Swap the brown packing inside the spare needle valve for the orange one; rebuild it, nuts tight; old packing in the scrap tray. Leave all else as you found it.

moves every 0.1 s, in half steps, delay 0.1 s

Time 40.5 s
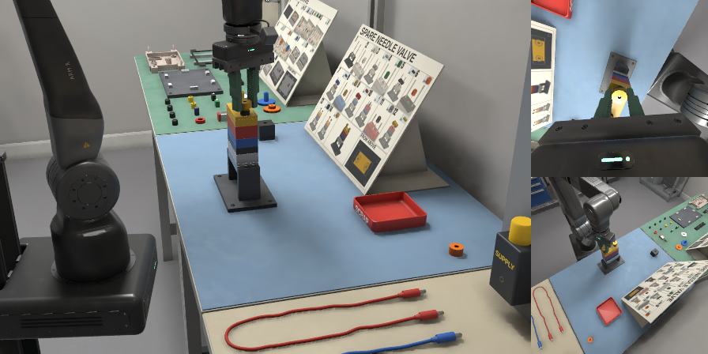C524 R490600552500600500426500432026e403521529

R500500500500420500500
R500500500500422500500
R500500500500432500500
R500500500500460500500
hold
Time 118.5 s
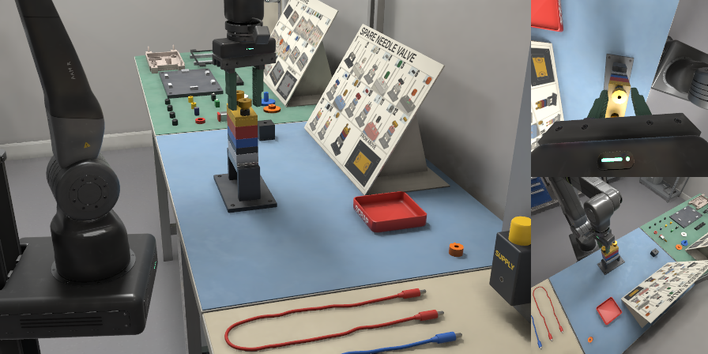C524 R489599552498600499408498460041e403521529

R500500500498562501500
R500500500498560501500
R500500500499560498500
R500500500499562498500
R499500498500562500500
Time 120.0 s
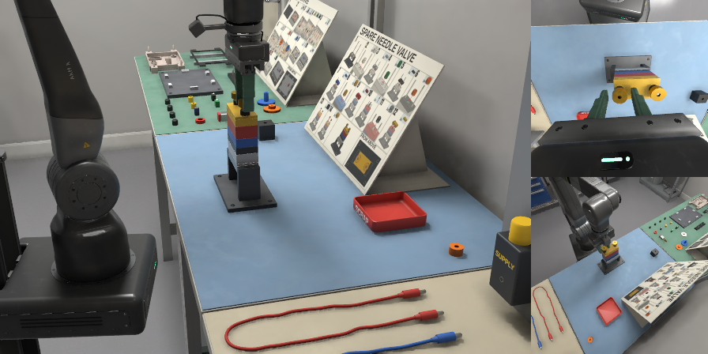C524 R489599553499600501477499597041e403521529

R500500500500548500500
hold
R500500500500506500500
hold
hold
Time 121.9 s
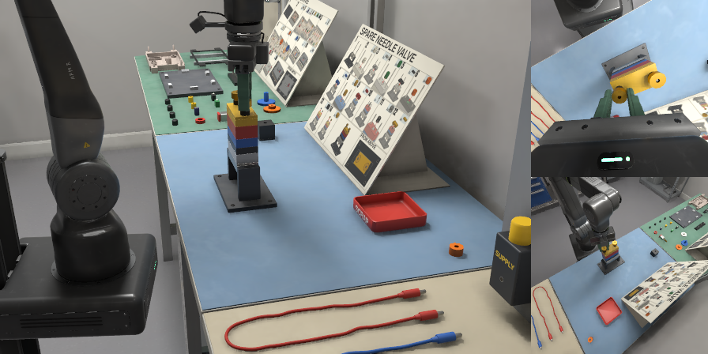C524 R489599553499600501510499600027e403521529

hold
R500500500500500500496
hold
hold
hold
R500500500500500500505
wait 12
R500500500500482500500
R500500500502450499500
R500500500502428499500
R500500500500420500500
R500500500501420502500
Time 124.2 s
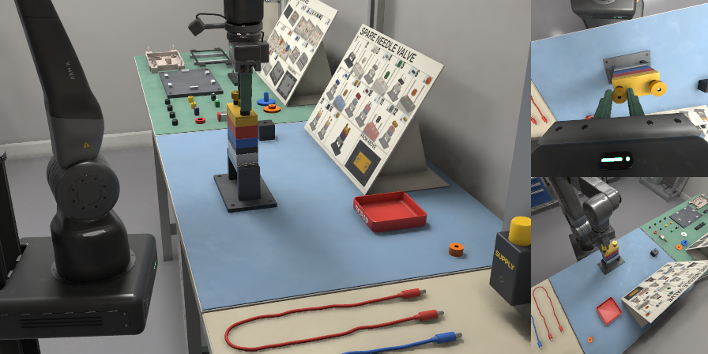C524 R489599553499600501478499598026e403521529

R500500500501420502500
R500500500502422499500
R500500500502422499500
R498500501500420500500
R500500500500420500500
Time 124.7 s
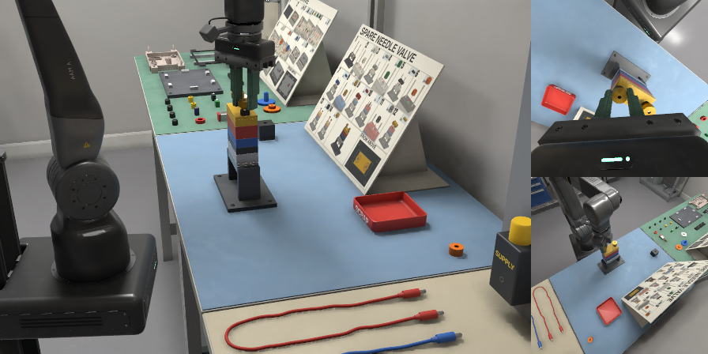C524 R489599552498600500418498557026e403521529

R500500500500420500500
R500498500502420499500
R500498500502422499500
R500500500500422500500
R500500500500420500500
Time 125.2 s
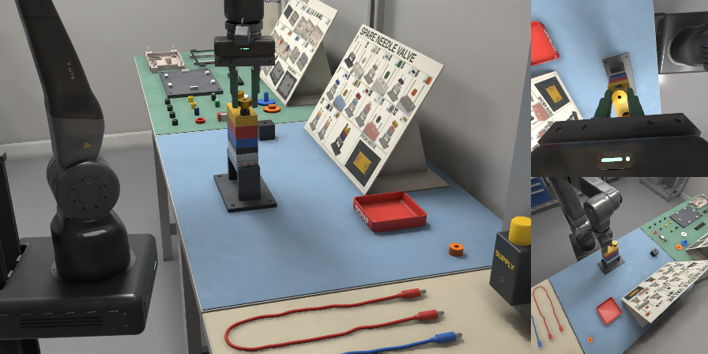C524 R489599553498600500401498485026e403521529

R500500500500420500500
R499498498500422500500
R499500498500422500500
R500500500503420501500
R500500500503420501500
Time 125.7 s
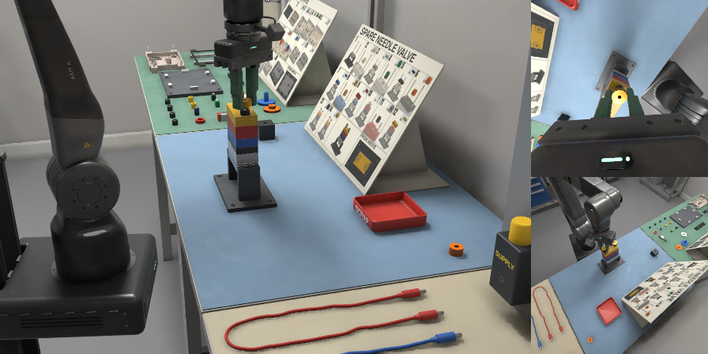C524 R489599552499600498437498422026e403521529

R500498500500420500500
R498498501500438500500
R498500501500470500500
hold
hold
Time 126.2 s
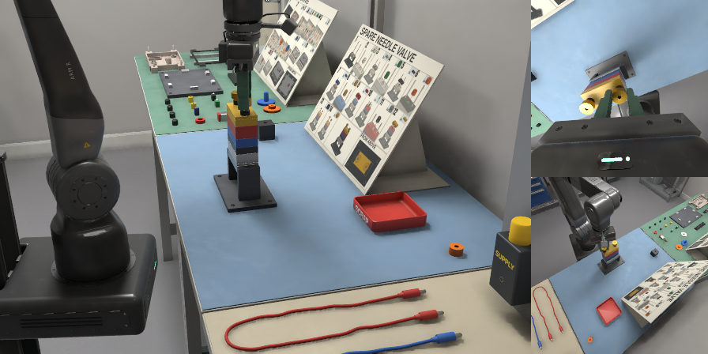C524 R489599553500600499491498400026e403521529

R500500500500500500500
hold
R500498500
hold
R500496500
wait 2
R500498500
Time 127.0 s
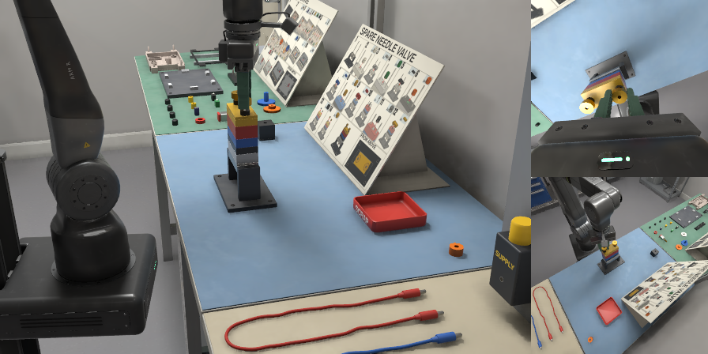C524 R489599553500600498491498400026e403521529

R500496500
hold
hold
R500498500
R500496500
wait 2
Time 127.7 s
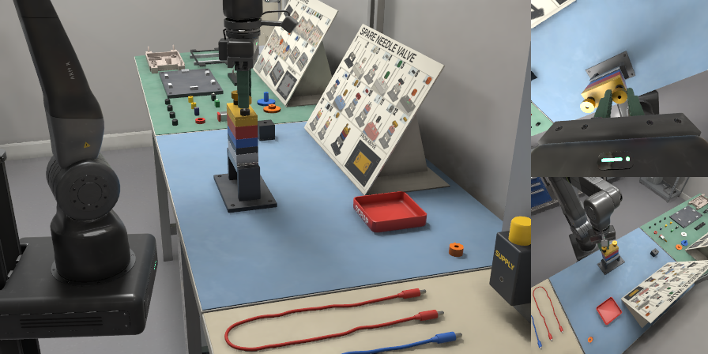C524 R490598553500600498491498400026e403521529

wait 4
R500492500500500500504
R500480500
R499466503500502500500
R499460509500504500500
R502468523500512500500
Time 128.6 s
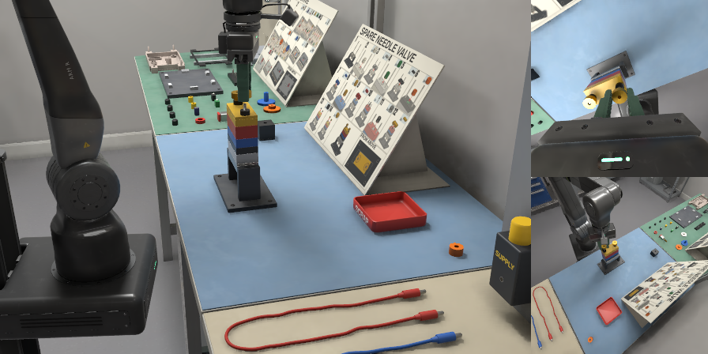C524 R489594553500600498490498400026e402521528

R506484538500520500500
R508496548500526500500
R508500553500528500500
R506502554500528500500
R506502554502528499500
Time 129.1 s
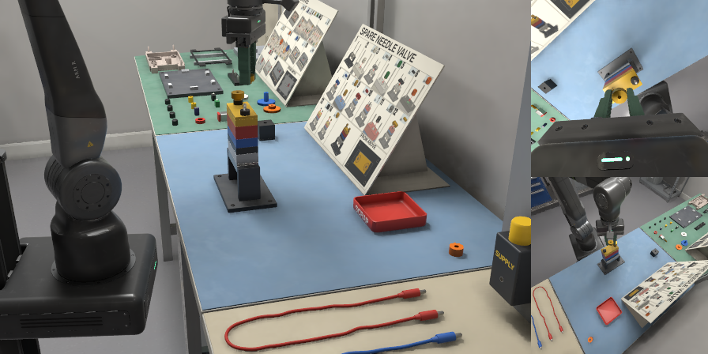C524 R491590563500600498472498404026e406521529

R505502552502528499500
R507504551501528502500
R507504551501526502500
R506504549502526499500
R506506547502528499500
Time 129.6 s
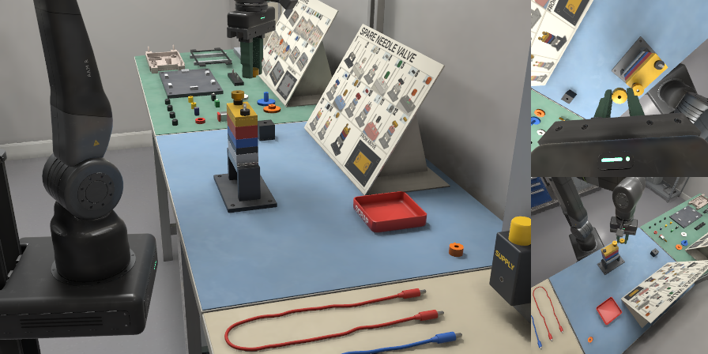C524 R493591578499600498448498415026e413521534

R508510546500528500500
R510516548500528500500
R509522546500528500500
R509530539502528499500
R508536538502526499500
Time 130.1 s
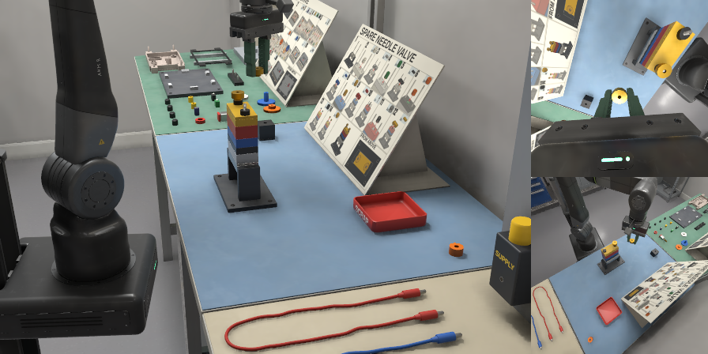C524 R496594591499600498427498431026e420521541

R510538537500526500500
R511540539500526500500
R511540539502526499500
R510540537502526499500
R509542535500526500500
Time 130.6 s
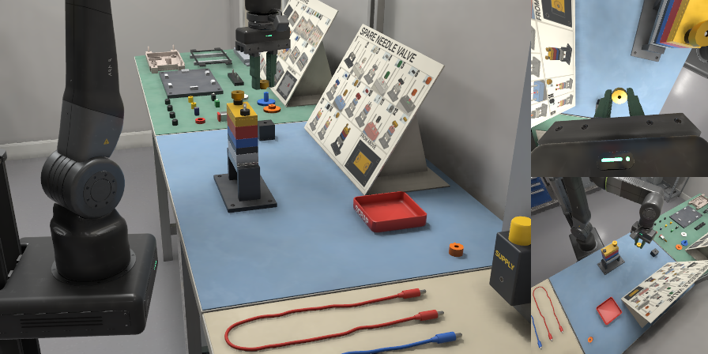C524 R499605601499600499413498452026e427523549

R507544534500526500500
R509552529502524499500
R509564522502520499500
R507576517500514500500
R504584511500508500500
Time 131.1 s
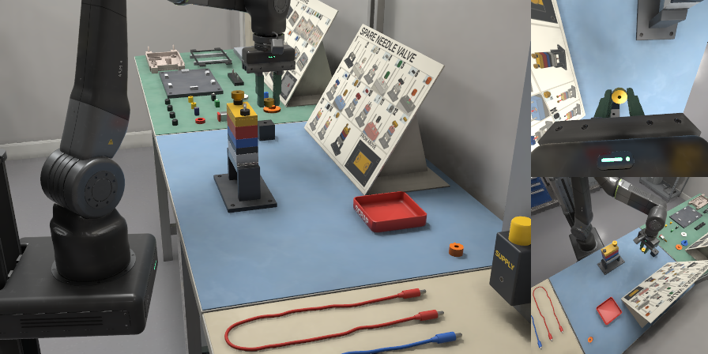C524 R501619610498600500404498473026e434526558

R502584506
R500576500
R497562499
R497548499
R497532499
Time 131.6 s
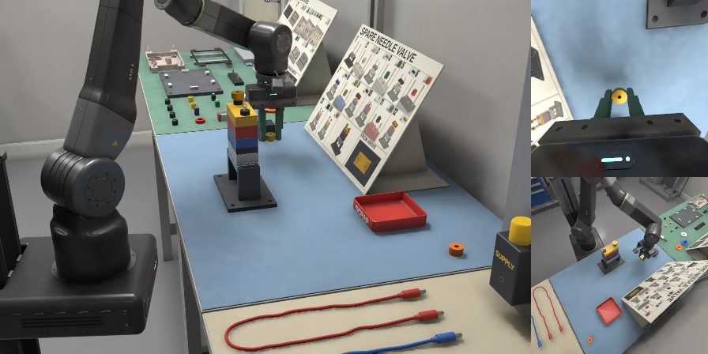C524 R502641612498600500403498476026e441530567

R499520496
hold
R499500498
hold
hold
hold
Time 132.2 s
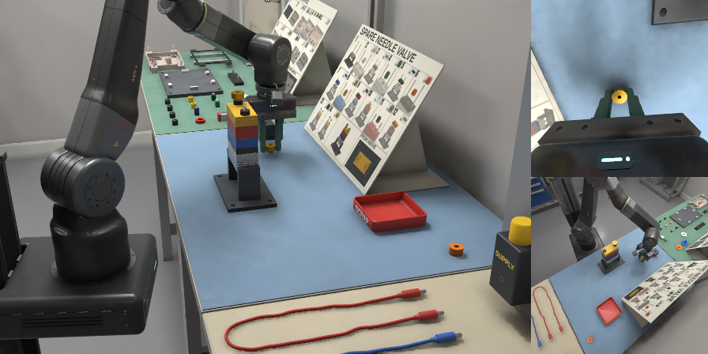C524 R502646612498600500403498476026e443531569

hold
hold
R499496496
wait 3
R499500496
R499502498501500497500
R499504498500500496500
R499504498
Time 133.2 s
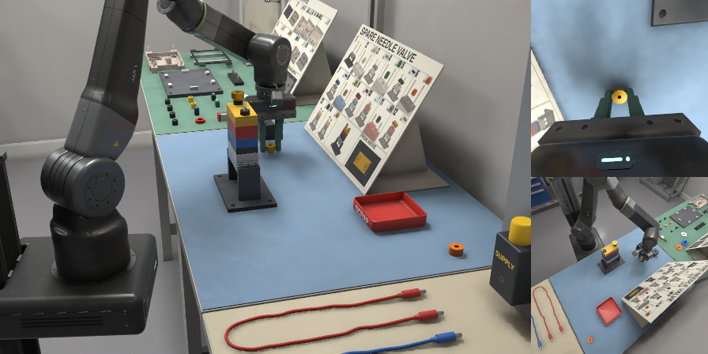C524 R502646612499600500403499476026e443531568

R499506498
R499506498
R499504498
R497504497
R497506497
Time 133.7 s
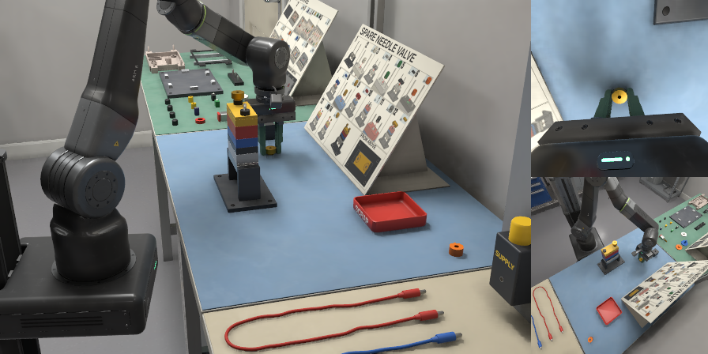C524 R502648612500600500403500476026e443531569

R499506498
R499498498
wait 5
R499498498500500500515
R499498498500500500512
hold
hold
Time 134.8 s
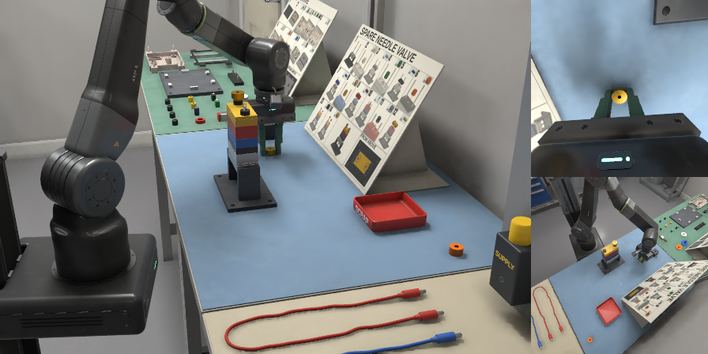C524 R502648612500600500403500476026e443532569

hold
hold
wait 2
R499490498
R499476498
R499460498
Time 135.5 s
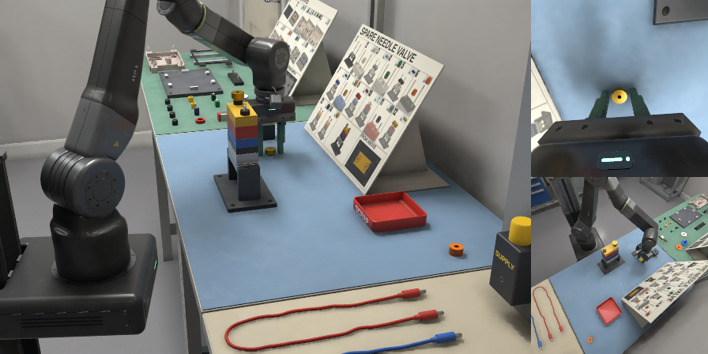C524 R502648612500600500403500476038e443531569

R499448498
R499434498
R497422497
R495412493500504500500
R494410491500508500500
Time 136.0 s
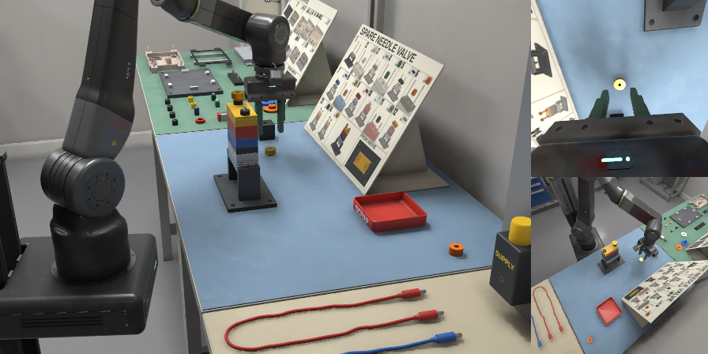C524 R502632612500600500403500476038e438528563

R492416486500514500500
R492428480500518500500
R490444474500524500500
R488458470501528502500
R488464468501528502500
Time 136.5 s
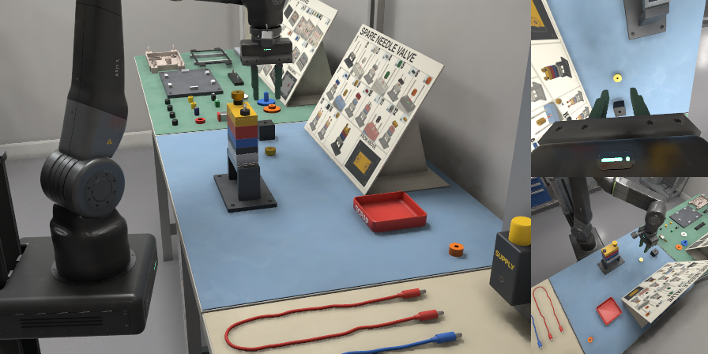C524 R500612608501600500400501491038e430524554

R488464470500528500500
R488464468500530500500
R488466468500530500500
R488466468498530501500
R488466470498530501500
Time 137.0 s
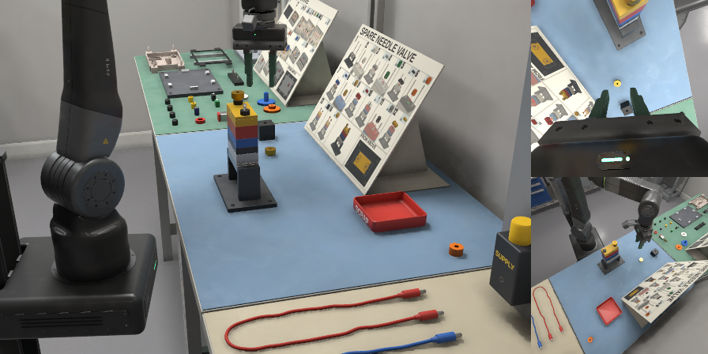C524 R497602600500600500402500518038e424522546

R488466470500530500500
R486464469500530500500
R486466469500530500500
R488470468500528500500
R488476470500530500500
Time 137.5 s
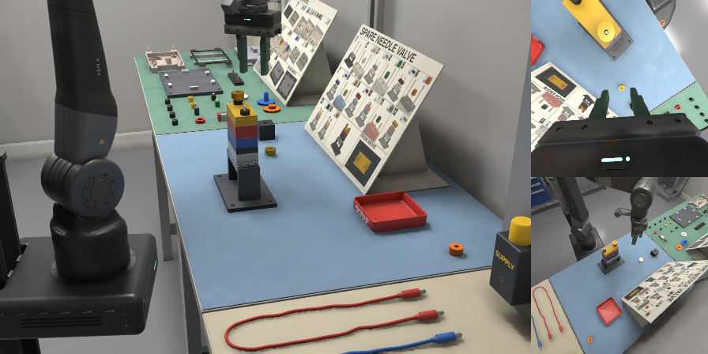C524 R493593592500600500411500545038e418521539

R488482470500532500500
R490490469500532500500
R489494468500530500500
R490496469500530500500
R488498470500532500500
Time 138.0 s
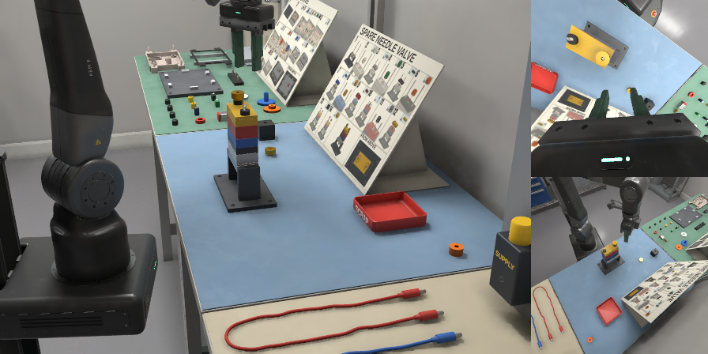C524 R490589584500600500427500569038e413521534

R491498471498532501500
R492498469498532501500
R492500469500532500500
R492500469500532500500
R490498469500532500500
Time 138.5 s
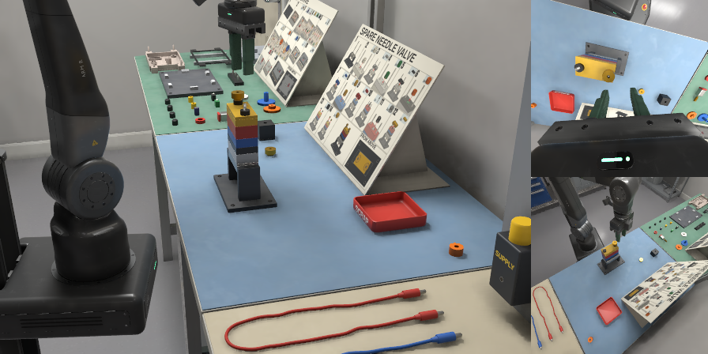C524 R488589576500600500451500587038e408521530

R490500469500530500500
R492520473500526500500
R495540481500518500500
R496548491500510500500
R499544496
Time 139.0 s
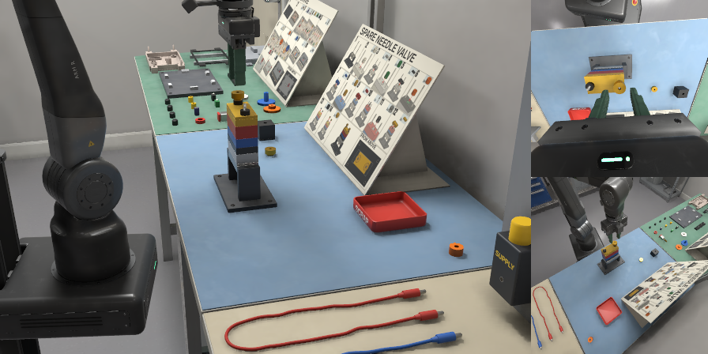C524 R485593569500600500475500597038e404521527

R500534500
R500520500
R500508500
hold
hold
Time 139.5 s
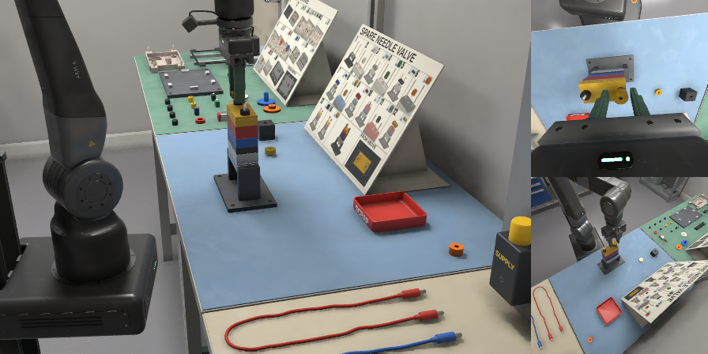C524 R485600568500600500476500597038e405521528

R500500500
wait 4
R500500500
hold
hold
R501500504500500500496
R502498506
hold
hold
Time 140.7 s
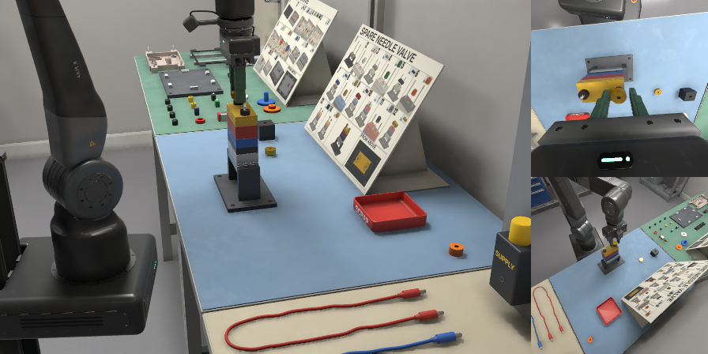C524 R485600569500600500476500597034e405521528

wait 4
R499498498
hold
R500498500
hold
hold
hold
R502500499500500500496
hold
hold
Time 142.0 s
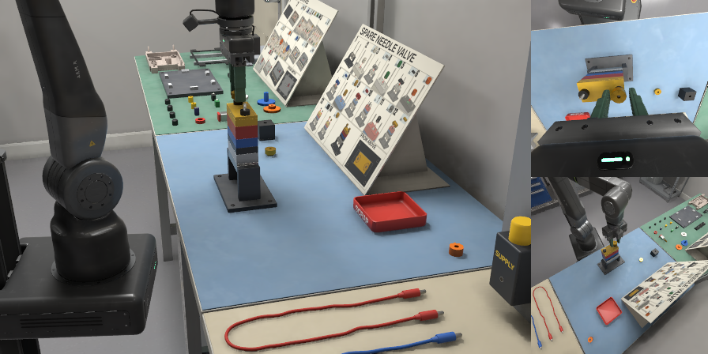C524 R486600569500600500476500597034e406521528

hold
hold
R499498498500500500496
hold
R498498501500500500496
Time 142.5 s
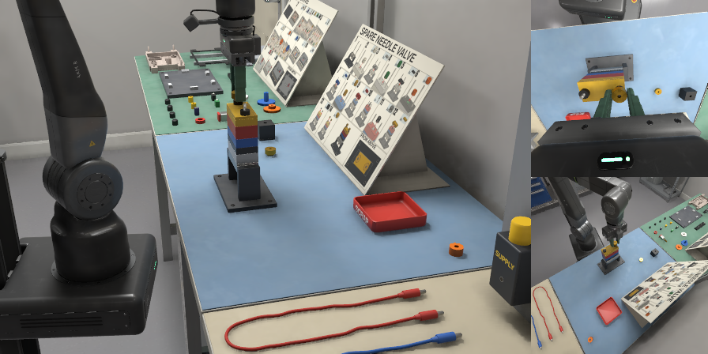C524 R486600569500600500476500597027e406521528

hold
R498498501500500500496
R500498500
R500498500500500500505
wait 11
R500498500500492500500
R500498500500480500500
R500498500500472500500
R500498500500470500500
